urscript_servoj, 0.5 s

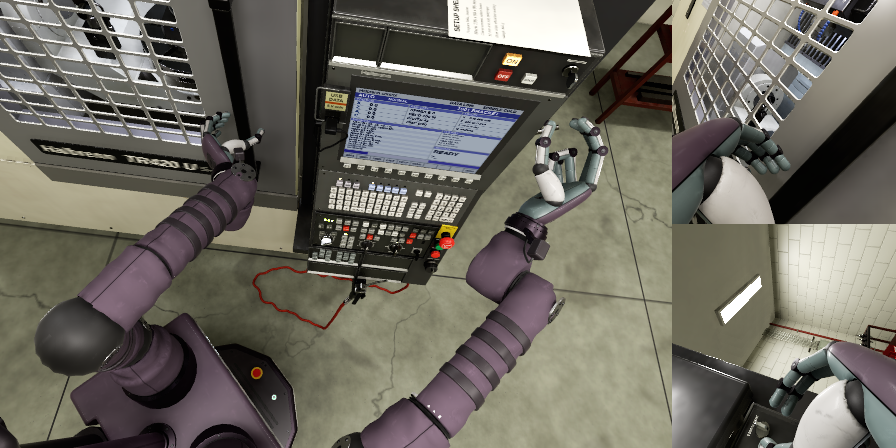R joints -9 32 -5 55 135 26 -42, 811 -91 1608, 44 73 52, 84 -54 7, 30, tips 15 19 140, 24 64 141, 6 64 141, -8 32 71, -22 31 63. L joints 91 -36 74 120 99 -39 12, 533 422 1284, 86 41 -30, 43 -90 0, 77, tips 15 5 139, 20 -84 140, 5 -89 139, -12 -97 136, -27 -96 121. Torso joints 595. Camera 262 -134 2081, 33 26 -91, 77 -64 9
servoj([-0.1599, 0.5638, -0.0798, 0.9583, 2.3606, 0.4498, -0.7389]) # right
rq_move(188) # right
set_thumb([0.015, 0.019, 0.140]) # right
set_index([0.024, 0.064, 0.141]) # right
set_middle([0.006, 0.064, 0.141]) # right
set_ring([-0.008, 0.032, 0.071]) # right
set_little([-0.022, 0.031, 0.063]) # right
servoj([1.5803, -0.6307, 1.2993, 2.0912, 1.7199, -0.6786, 0.2045]) # left
rq_move(84) # left
set_thumb([0.015, 0.005, 0.139]) # left
set_index([0.020, -0.084, 0.140]) # left
set_middle([0.005, -0.089, 0.139]) # left
set_ring([-0.012, -0.097, 0.136]) # left
set_little([-0.027, -0.096, 0.121]) # left
set_torso([0.595])

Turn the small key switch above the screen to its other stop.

servoj([-0.2427, 0.7779, -0.1156, 0.5945, 2.5329, 0.2422, -0.9002]) # right
servoj([1.1863, -0.7248, 1.0416, 2.3138, 1.7790, -0.7338, 0.1549]) # left
rq_move(86) # left
set_thumb([0.015, 0.004, 0.140]) # left
set_index([0.020, -0.087, 0.140]) # left
set_middle([0.004, -0.087, 0.141]) # left
set_ring([-0.012, -0.088, 0.136]) # left
set_little([-0.027, -0.090, 0.121]) # left
